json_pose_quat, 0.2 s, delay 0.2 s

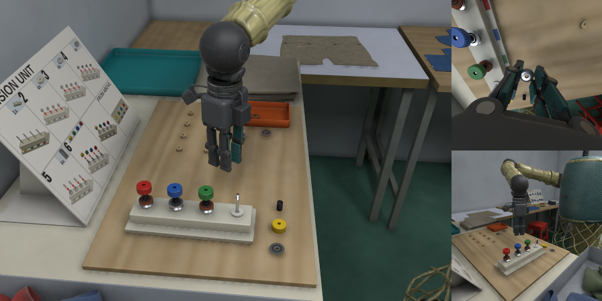R 685 219 916, 0 0 -100, -16 -99 0, 23. Base. Camera 374 843 1426, 36 -73 -58, -90 -44 0
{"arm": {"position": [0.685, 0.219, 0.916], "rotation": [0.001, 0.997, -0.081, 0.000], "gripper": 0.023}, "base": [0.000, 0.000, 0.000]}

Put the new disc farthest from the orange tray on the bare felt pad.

{"arm": {"position": [0.637, 0.276, 0.933], "rotation": [0.001, 0.997, -0.081, -0.002], "gripper": 0.018}}
